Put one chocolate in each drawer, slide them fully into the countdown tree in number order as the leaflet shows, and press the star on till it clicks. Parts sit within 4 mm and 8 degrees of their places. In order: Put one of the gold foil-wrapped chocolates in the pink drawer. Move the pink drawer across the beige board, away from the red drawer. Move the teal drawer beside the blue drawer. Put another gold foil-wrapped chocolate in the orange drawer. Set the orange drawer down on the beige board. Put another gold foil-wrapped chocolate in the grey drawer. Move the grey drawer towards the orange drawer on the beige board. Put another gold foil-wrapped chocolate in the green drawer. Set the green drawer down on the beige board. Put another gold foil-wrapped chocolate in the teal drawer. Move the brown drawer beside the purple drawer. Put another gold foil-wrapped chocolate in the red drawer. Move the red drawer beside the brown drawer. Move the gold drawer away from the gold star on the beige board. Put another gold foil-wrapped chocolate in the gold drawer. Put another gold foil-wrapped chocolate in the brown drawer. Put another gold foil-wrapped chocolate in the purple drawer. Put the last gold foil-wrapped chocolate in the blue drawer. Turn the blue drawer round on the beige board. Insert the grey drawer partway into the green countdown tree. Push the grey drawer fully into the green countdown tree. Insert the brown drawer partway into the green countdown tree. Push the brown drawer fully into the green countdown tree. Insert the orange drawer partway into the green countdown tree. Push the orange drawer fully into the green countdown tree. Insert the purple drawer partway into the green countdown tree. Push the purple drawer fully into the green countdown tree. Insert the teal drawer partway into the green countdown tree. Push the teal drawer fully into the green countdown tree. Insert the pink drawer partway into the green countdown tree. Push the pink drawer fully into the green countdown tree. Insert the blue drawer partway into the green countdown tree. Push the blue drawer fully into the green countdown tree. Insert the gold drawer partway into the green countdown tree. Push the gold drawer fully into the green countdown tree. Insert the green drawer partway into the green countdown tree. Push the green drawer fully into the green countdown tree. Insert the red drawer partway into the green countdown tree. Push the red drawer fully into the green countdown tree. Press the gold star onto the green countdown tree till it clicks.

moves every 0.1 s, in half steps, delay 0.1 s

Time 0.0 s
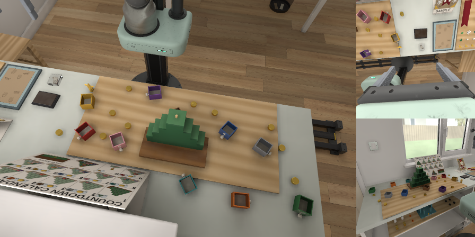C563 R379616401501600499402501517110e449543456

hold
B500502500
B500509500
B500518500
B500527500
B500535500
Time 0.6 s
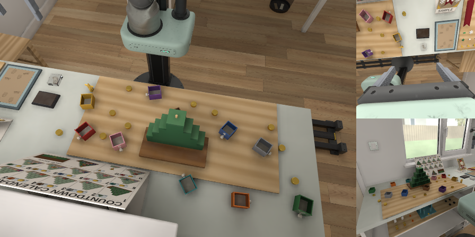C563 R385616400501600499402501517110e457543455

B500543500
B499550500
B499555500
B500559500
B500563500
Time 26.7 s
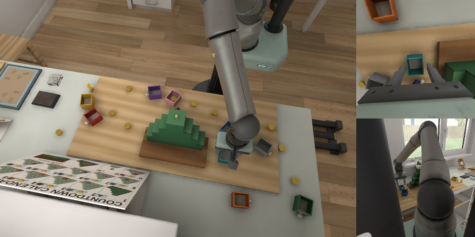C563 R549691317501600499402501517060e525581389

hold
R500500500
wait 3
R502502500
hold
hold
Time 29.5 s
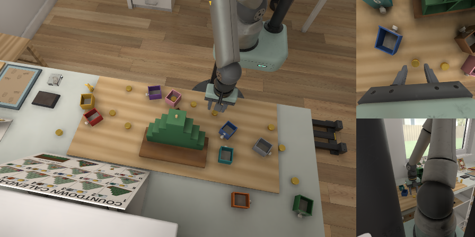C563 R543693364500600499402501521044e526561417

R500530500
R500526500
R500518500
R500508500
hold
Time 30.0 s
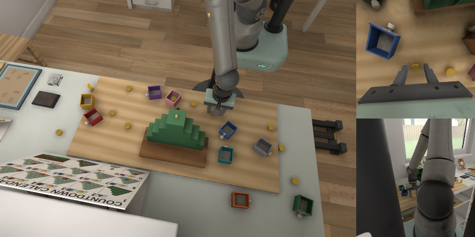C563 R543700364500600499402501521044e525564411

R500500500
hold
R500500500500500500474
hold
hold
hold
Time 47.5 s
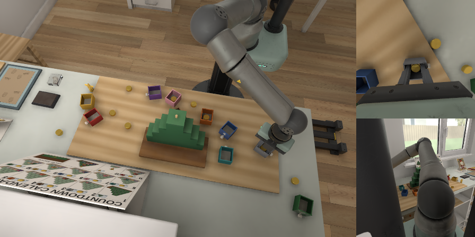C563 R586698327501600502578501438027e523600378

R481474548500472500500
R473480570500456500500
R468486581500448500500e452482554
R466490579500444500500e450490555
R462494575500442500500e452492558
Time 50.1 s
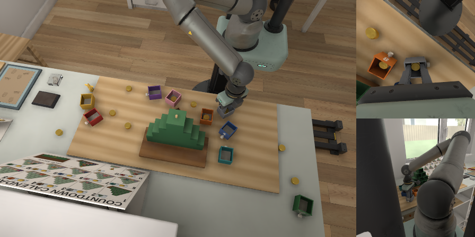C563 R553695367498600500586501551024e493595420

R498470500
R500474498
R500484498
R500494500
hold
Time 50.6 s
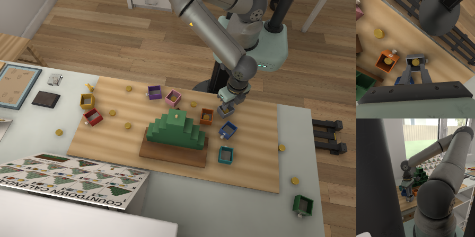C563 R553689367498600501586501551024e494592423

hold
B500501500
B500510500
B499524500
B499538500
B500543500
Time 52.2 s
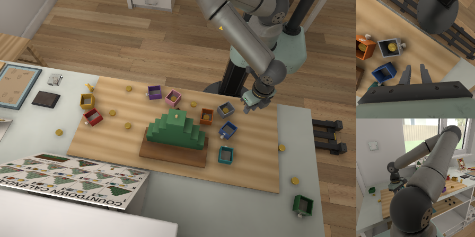C563 R575688360498600501593501538044e516590416

R535500455500562500500e532488445
R536504457500568500500e534492445
R534504461500570500500e535490451
R532504461500568500500e537488453
R534506463500568500500e537488455
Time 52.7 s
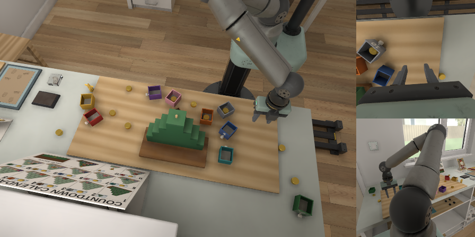C563 R585688349499600502597501475044e526587401

R534506465500568500500e536490459
R534508465500568500500e538492462
R534508465498568500500e540492462
R534506465498570500500e540492464
R536508465500570500500e542494462
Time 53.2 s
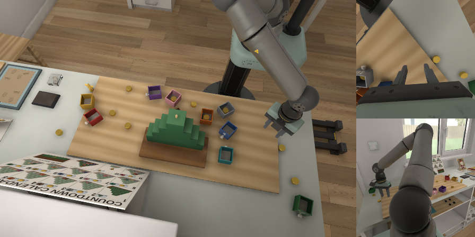C563 R595690339501600501560501420044e537585390

R538510466500568500500e544498462
R540512464500564500500e546502460
R538516464500558500500e544508460
R529522471500546500500e533510467
R518522480500532500500e522512476
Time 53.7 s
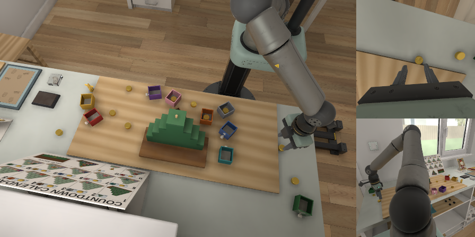C563 R606695330501600501507501400044e549586379

R509514489500516500500
hold
hold
hold
R498514500
R498528502498500500500
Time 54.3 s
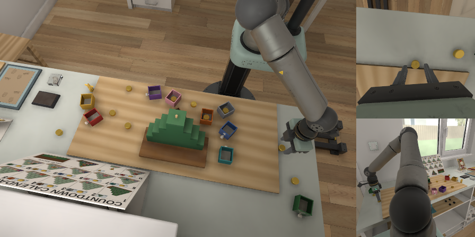C563 R607697328502600501500501400044e550588377

R498528502
R500518502
R502510500
hold
hold
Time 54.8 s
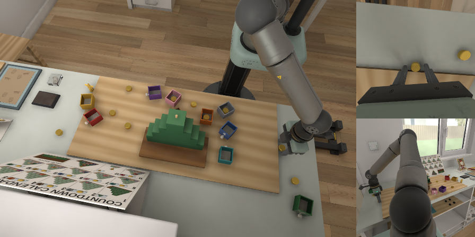C563 R607702328501600501500501400044e551589376

R502504500500500500474
hold
hold
hold
R501494490
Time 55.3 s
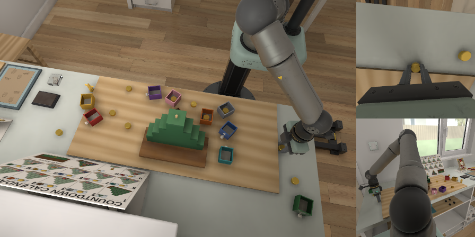C563 R607702328501600501500501400023e551589376

R503478470
R505466446500502500500
R508466422502510500500e516524476
R511472405506518501500e526538462
R512478399508526499500e541546454
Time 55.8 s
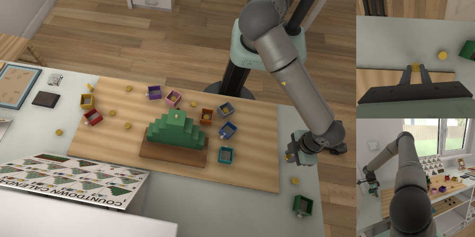C563 R608695314501600502495502400023e553592373

R514482399508530499500e551550453
R516484399508530499500e559556452
R516488403506528499500e565558454
R513492409504526498500e570562459
R509498427504520498500
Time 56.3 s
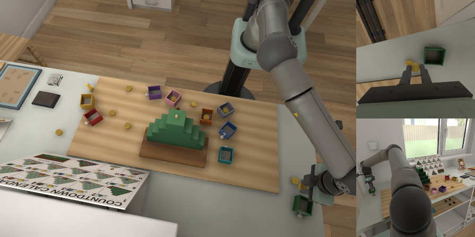C563 R613690287505599510468511406023e568607360

R507506448502512500500
R505506470
R501504486
hold
hold
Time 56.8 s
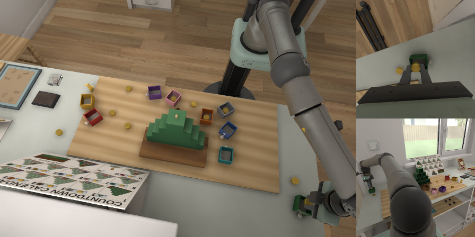C563 R614691277506599511461513409023e581618354

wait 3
R498504500500502500500
R498508500
R498510498
R498508496
R496508496
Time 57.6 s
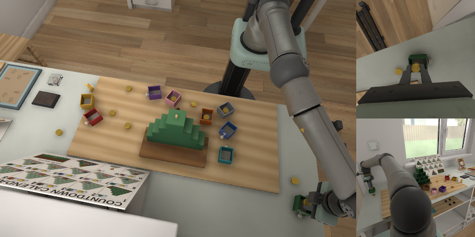C563 R614693276506599511460513409023e580619354

R496508496
R499508494
R499508494
R497508494
R497508494
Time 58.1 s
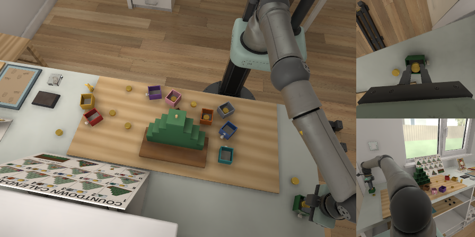C563 R613695275506599511460513409023e582622353

R498510496496500502500
R500512498489500505500
R500510500487500505500
R500510500487500505500
R498510500489500505500
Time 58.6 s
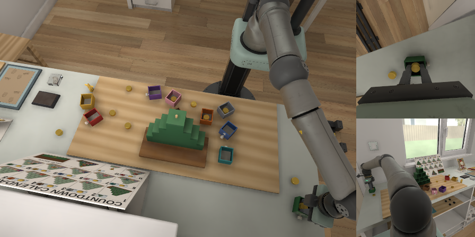C563 R613698274503600504460505408023e579618354

R500510500
R500512500498500500500
R500510500
hold
hold
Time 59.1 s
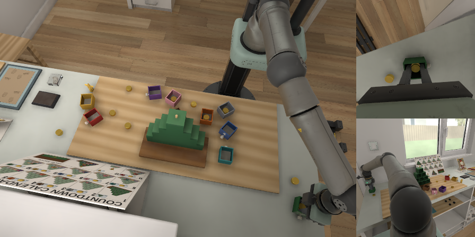C563 R612701274501600500460500408023e578618354

R500500500500500500514
R500500500500500500507
R500496502500502500500
R493484513500510500500
R483470530500522500500
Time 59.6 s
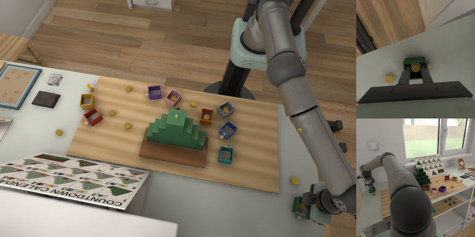C563 R612701274501600500460501409027e578617354

R470472555500540500500e445436531
R463482573500552500500e436432540
R460488574500558500500
R461492572502560498500
R461494567502560498500
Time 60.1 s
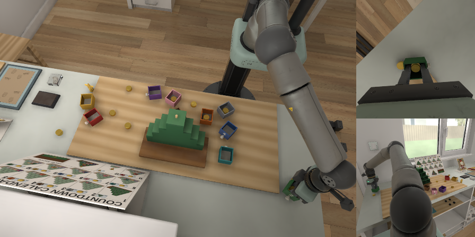C563 R604695289501600499427500431027e564601363

R460496562502560500500
R458498560502558500500
R456498560500558500500e476454540
R452498562500560500500
R450500563500560498500
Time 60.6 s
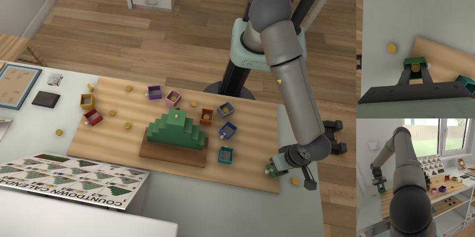C563 R591694308501600498401500488027e556583377

R450502563500554498500
R448506561502548500500
R459514548502536500500
R475520530500522500500
R486518515500510500500
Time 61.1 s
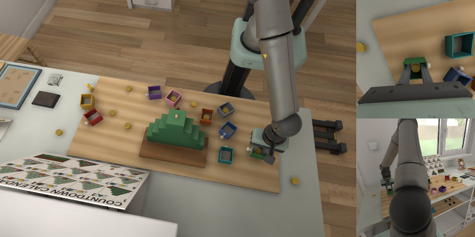C563 R579696322501600498405501530027e554575385

R496512504
R500506500
hold
hold
R500500498500500500497
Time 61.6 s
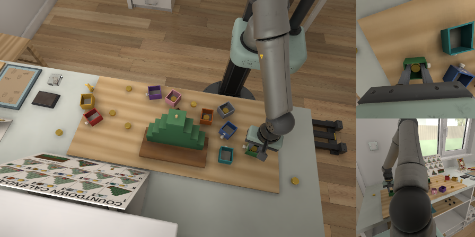C563 R577699324500600498406501534027e554575385

hold
hold
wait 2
R500492500
R500480502
R500470502
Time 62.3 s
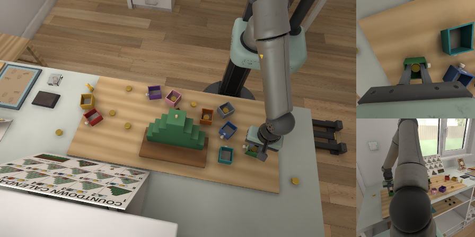C563 R577697324501600498406501534024e554574386

R500466500e496488518
R500470498
R500476500
R500486500
hold
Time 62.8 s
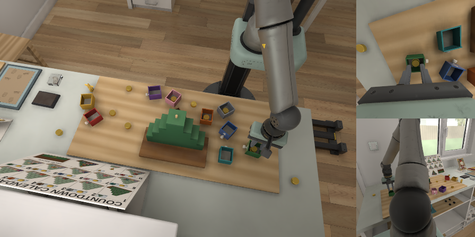C563 R578689324500600498406501534024e554571390

hold
hold
R517494486500512500520
R535488469500526500500
R552494457502542500500
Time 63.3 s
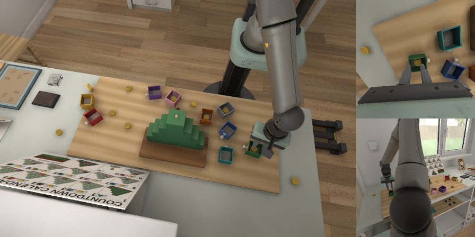C563 R581688321500600498410501543044e557571388

R561502448500556500500
R566510446500562500500
R563512450500564500500e553524455
R561514450500564500500e550526459
R561514450500564500500e554528461
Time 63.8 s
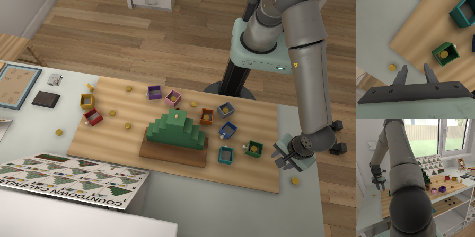C563 R596690308500600499444501583044e569576377

R561518450498560502500e556532461
R557522453498552502500
R544524464500538500500
R528522477500524500500
R513514487498512500500
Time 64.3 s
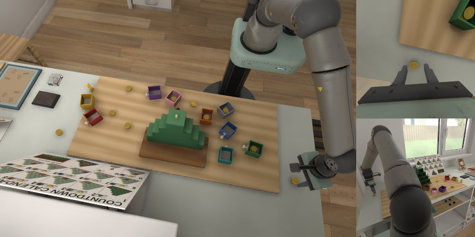C563 R611696296498600500490500600044e584586366

R504504496
hold
hold
R500514500
R500528500
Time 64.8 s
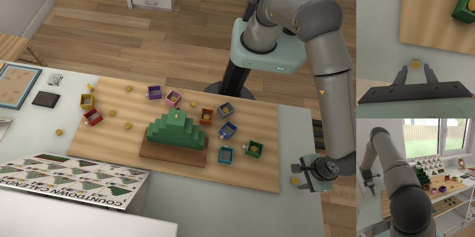C563 R611697295499600499491501600044e585586366

R500528500
R500518500
R500510500
hold
hold
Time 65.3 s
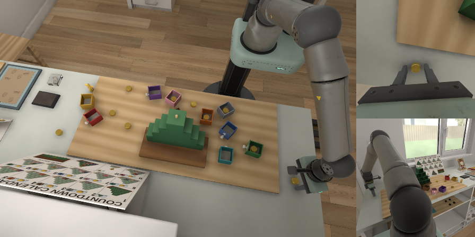C563 R611702295499600499491501600044e585589364

hold
R500500500500500500474
hold
hold
hold
R490490503500502500500
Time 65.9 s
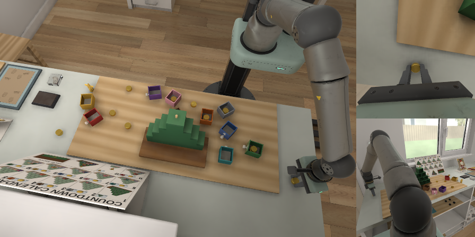C563 R611702295499600499491501600023e585589364

R471474507498504500500
R446466515496508500500
R419470522494514499500
R405478529492518499500e450458541
R401482530492518499500e448462541
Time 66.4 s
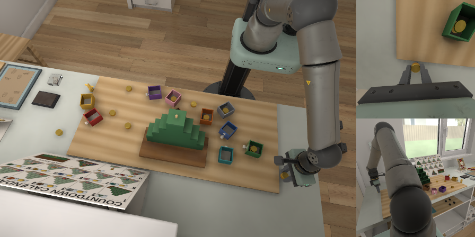C563 R594695300499600494502506600023e576579372

R401484530492518501500e456464542
R398484532492518501500
R398482532494516501500
R398480532496512502500
R402480533498506500500
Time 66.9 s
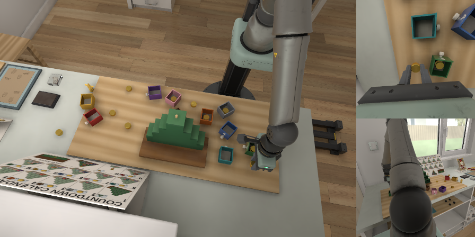C563 R569691308496599488516512598023e567572382

R408482531
R427494527e459496528
R450504519e468504515
R471508511
R490506503
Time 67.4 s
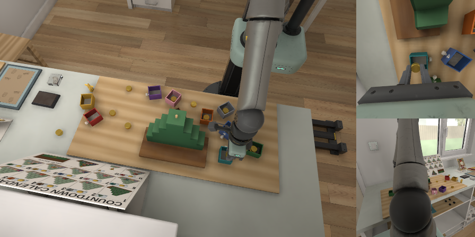C563 R548689315497599488518513598023e556570390

R498502500
hold
hold
R500502500
R500506502
R500508502
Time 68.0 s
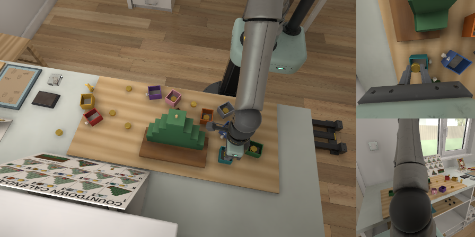C563 R548690315497599488517513598023e556570390

R500508504
R501508506
R501508506
R501508506
R503508508
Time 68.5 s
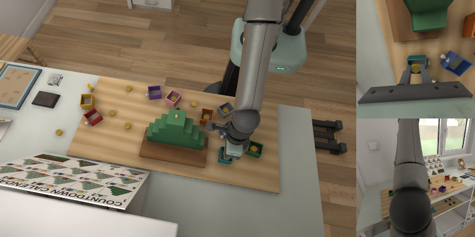C563 R548692317497599488517513598023e555570390

R503508508
R501508506
R499508506502502500500
R500510504508502499500
R500510500512500497500
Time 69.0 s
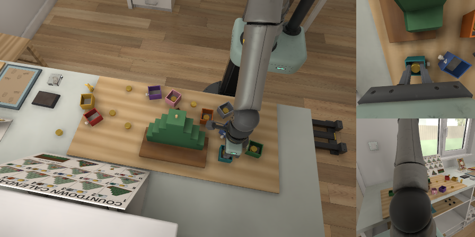C563 R548694319497599490518510598023e555571389

R500510500512498497500
R502512502512500497500
R500512500508500499500
R498512498504500500500
R500510500
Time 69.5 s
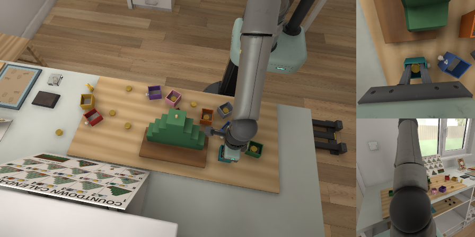C563 R548697319499600499518501598023e554575385

hold
R500502500
hold
hold
R500500500500500500515
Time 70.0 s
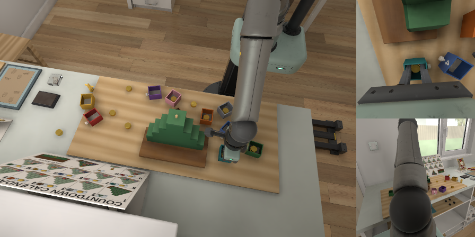C563 R548699319498600499518501598023e554576384

hold
R500498500500500500496
R500488500
R500476500
R500468500
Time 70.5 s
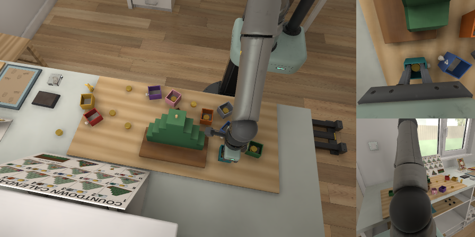C563 R548697319498600499518501598025e554576385

R502468500
R502472500
R500478500
R498488500
hold
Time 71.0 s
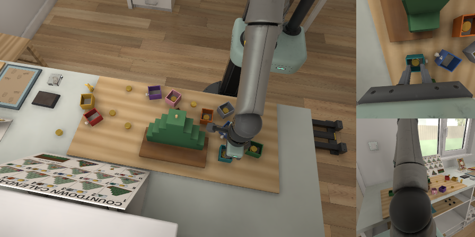C563 R549689319498600499518501598025e556571388

hold
hold
R493494525500508498535e488488521
R486490557499518494500e484474543
R482492585495532489500
R478500600495544485500
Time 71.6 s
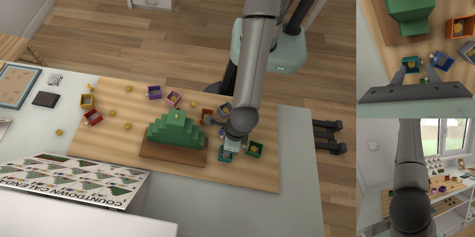C563 R546688327501600498528501596060e554566397

R467502607494552483500
R458502602490556483500
R439500586487558485500
R417500568487558485500e454496578
R401496546487552487500e447508567
